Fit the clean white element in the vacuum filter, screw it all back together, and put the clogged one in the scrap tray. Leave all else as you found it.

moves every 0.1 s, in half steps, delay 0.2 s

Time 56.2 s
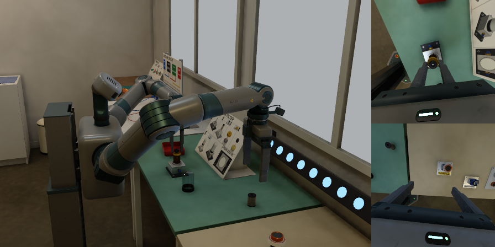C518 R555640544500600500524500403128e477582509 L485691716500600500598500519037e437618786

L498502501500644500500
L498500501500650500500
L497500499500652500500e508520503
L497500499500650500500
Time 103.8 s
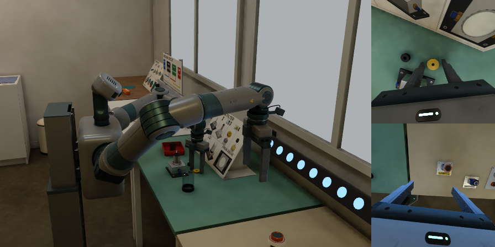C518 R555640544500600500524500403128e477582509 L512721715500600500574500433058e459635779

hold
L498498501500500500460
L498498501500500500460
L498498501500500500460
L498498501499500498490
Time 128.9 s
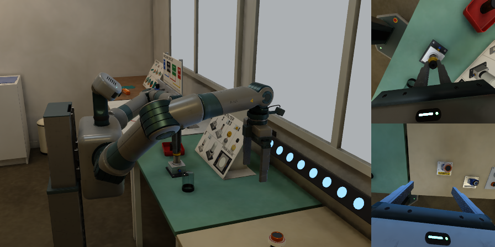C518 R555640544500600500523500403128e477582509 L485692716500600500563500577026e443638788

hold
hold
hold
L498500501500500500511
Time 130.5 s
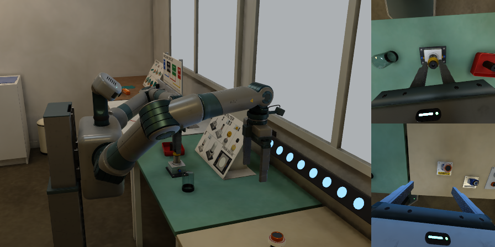C518 R555640544500600500524500403128e477582509 L485693716500600500442500582037e442634788

L498498501499352498500
L497498499499352498500e493480499
L497498499500352500500
L500498500500352500500
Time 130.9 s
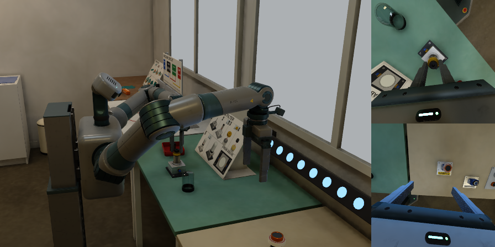C518 R555640544500600500524500403128e477582509 L485693716500600500401500514037e441631788

L500500500500354500500e497486499
L498498501500354500500
L498498501500352500500e495480498
L497498499499352498500
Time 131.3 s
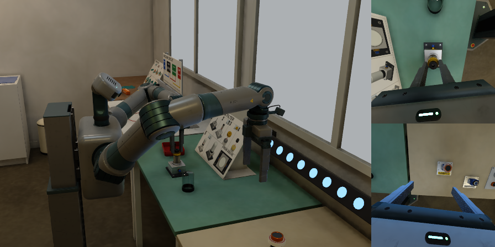C518 R555640544500600500523500403128e477582509 L485693716500600500428500430037e440628788

L497498499499352498500
L497500499500352500500e498482496
L498498501500352500500
L498498501500352500500
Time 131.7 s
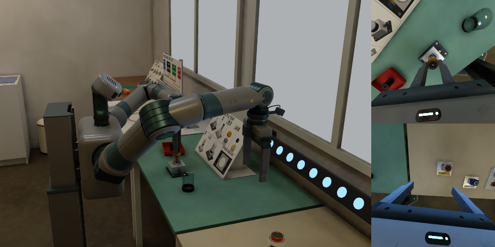C518 R555640544500600500523500403128e477582509 L485693716500600500491500400037e439626788

L498498501500352500500e499480494
L498498501500354500500
L497498499500358500500
L497498499500386500500
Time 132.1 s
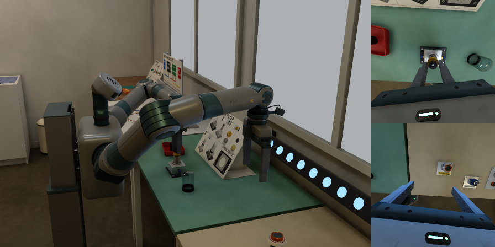C518 R555640544500600500524500403128e477582509 L485693716500600500574500432037e439623787

L497500499500420500463
L498500501500456500500
L498500501500488500500e501494497
L500498500500540500500
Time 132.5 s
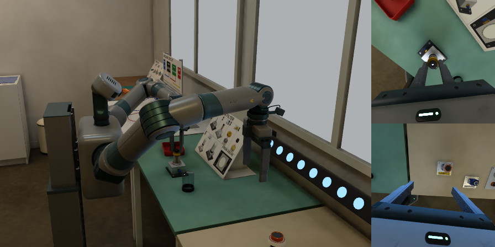C518 R555640544500600500524500403128e477582509 L485693716500600500597500476026e438621787

L500498500500590500500
L500498500500626500500e505514502
L500498500500642500500
L500500500500648500500
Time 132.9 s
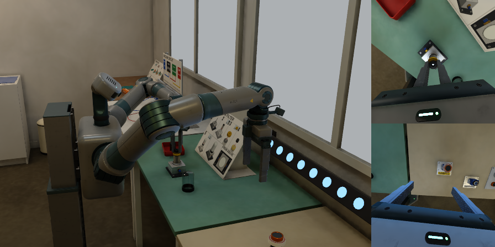C518 R555640544500600500523500403128e477582509 L485693716500600500589500455026e439622787

L500500500500650500500e506518504
L500500500500652500500
L500500500500652500500
L500500500500654500500e507518501
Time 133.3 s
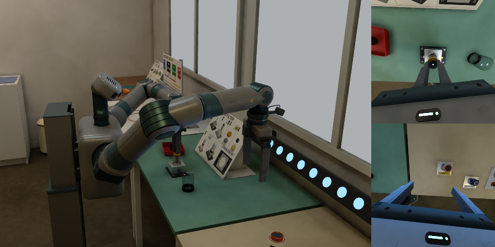C518 R555640544500600500524500403128e477582509 L485693716500600500530500405026e439625788

L500500500500654500500
L500500500500654500500
L499500498499652498500e506516499
L499500498499652498500
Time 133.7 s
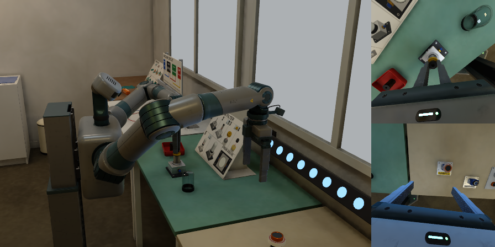C518 R555640544500600500523500403128e477582509 L485693716500600500449500414026e440628788

L499500498500652500500
L499500498500652500500
L499500498500652500500e506520504
L499500498500652500500
